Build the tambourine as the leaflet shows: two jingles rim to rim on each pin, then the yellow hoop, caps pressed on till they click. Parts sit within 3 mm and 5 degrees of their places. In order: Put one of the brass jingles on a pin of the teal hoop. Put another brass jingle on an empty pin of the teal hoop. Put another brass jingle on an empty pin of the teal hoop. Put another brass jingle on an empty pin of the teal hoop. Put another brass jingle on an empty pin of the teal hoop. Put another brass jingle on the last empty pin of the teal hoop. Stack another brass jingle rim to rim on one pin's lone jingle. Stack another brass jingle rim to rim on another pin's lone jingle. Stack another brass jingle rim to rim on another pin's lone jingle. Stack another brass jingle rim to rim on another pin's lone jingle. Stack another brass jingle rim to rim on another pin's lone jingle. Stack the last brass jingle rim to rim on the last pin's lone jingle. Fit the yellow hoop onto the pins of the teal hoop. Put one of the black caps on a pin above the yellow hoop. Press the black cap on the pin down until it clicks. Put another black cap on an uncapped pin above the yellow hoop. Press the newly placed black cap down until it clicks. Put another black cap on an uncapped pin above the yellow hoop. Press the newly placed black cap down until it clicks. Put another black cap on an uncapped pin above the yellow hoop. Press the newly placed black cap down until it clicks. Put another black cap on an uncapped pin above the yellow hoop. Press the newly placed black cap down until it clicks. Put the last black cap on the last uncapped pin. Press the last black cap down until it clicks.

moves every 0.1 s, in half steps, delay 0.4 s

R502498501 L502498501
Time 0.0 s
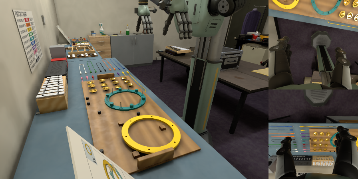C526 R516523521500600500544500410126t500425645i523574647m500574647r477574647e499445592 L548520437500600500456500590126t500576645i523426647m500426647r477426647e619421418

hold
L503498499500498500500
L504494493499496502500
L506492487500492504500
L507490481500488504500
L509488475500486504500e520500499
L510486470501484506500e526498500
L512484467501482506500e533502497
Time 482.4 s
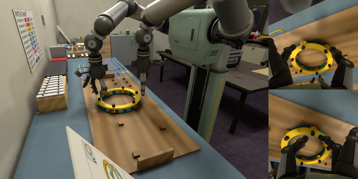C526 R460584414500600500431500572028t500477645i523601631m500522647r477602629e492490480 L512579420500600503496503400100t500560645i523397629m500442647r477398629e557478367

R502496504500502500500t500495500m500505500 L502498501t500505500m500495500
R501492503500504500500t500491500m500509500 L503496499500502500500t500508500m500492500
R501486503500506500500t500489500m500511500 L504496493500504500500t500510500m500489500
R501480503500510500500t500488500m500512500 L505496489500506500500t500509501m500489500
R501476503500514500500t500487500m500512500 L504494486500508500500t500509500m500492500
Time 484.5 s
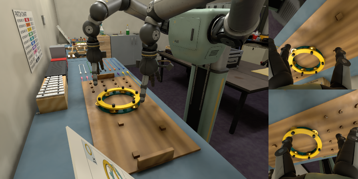C526 R453573438500600501492499600126t500428646i523601631m500574647r477602629e483482502 L517574398502600503460504408126t500575645i523397629m500426647r477398629e573475356

R487492553500530500500e495494537 L509492468500516500500
R489492550500528500500e502486530 L510492470498516499500
R491492544503528499500e503490525 L511492472498514499500e514492500
R490492541503526499500 L509490475500514500500
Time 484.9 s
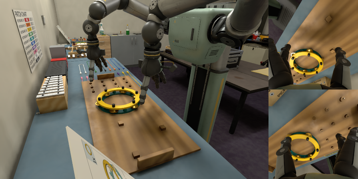C526 R450572449501600502517498599126t500424645i523601631m500574647r477602629e481481512 L519572390502600503448503414126t500575645i523397629m500426647r477398629e578475354

R492492538500522500500 L505492477500512500500
R493494533500520500500 L504494479500510500500
R495496530500518500500 L505494482500510500500
R495496526500516500500 L507494485498508499500
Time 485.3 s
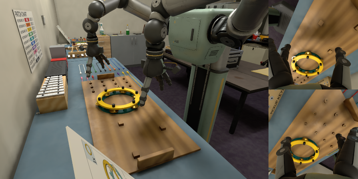C526 R448570459501600502538497592126t500424645i523601631m500574647r477602629e481478520 L521571383502600503439504421126t500575645i523397629m500426647r477398629e583474352

R499496521500512500500 L508496488498506499500
R500498514502508501500 L504498493499504502500
R501498510502504501500 L502498497
R501498506500502500500 L501498498500502500500
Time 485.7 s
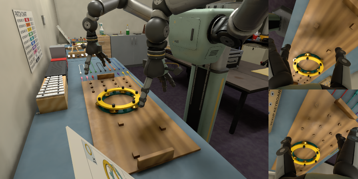C526 R446570465502600502551497586126t500424645i523601631m500574647r477602629e480479527 L522570379503600503432504426126t500575645i523397629m500426647r477398629e586474351

hold
L502498501
hold
hold
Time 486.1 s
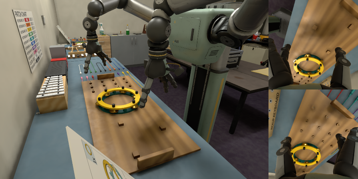C526 R446569468501600503556497583126t500424645i523601631m500574647r477602629e480479529 L522569377502600502431503428126t500575645i523397629m500426647r477398629e587474351

hold
hold
hold
hold
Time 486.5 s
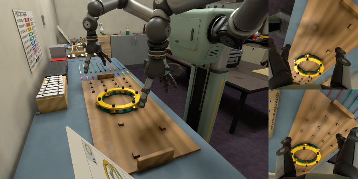C526 R446569468502600502556497583126t500424645i523601631m500574647r477602629e480479530 L522569377503600502430504429126t500575645i523397629m500426647r477398629e587474351

hold
hold
hold
hold
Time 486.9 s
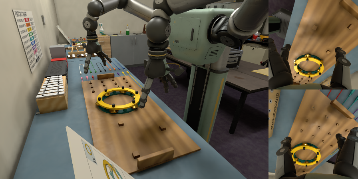C526 R446569468502600502556497583126t500424645i523601631m500574647r477602629e480479530 L522569377503600502430503428126t500575645i523397629m500426647r477398629e587474351

done
